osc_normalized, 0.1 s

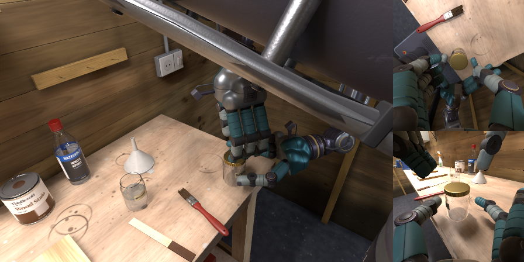R 546 -147 58, 64 77 -11, 77 -64 -1, 99, tips 0 -65 232, 37 161 210, 0 62 235, -37 164 206. L 551 -134 169, -1 0 -100, 85 -53 -1, 94, tips 0 63 232, 37 -60 235, 0 -60 235, -37 -60 235. Camera 244 362 604, 56 -60 -56, -76 -65 -7

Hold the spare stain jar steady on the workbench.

[0.000, 0.000, 0.000, 0.000, 0.000, 0.000, 0.01, 0.000, 0.000, 0.000, 0.000, 0.000, 0.000, 0.000, 0.000, 0.000, 0.000, 0.000, 0.000, 0.001, -0.001, -0.023, -0.001, 0.005, -0.100, 0.07, 0.000, 0.000, 0.000, 0.000, 0.000, 0.000, 0.000, 0.000, 0.000, 0.000, 0.000, 0.000]
